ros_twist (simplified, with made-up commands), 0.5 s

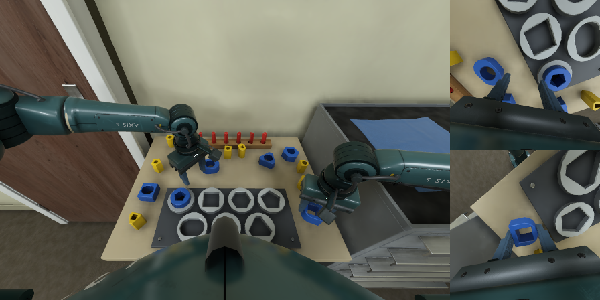R 313 -242 56, 0 -1 -100, 36 93 -1, 46. L 429 98 65, -1 0 -100, -76 65 0, 60. Base. Head 0 46. Camera 110 0 506, 70 0 -72, 0 -100 0

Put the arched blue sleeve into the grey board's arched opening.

right_twist: {linear: {x: -0.027, y: 0.232, z: 0.015}, angular: {x: -0.02, y: -0.02, z: -1.21}}
right_gripper: {position: 0.037}
left_twist: {linear: {x: 0.125, y: -0.079, z: -0.019}, angular: {x: -0.01, y: 0.02, z: 1.47}}
left_gripper: {position: 0.060}
cmd_vel: {linear: {x: 0.000, y: 0.000}, angular: {z: 0.000}}
head: {pan: 0.00, tilt: 0.00}
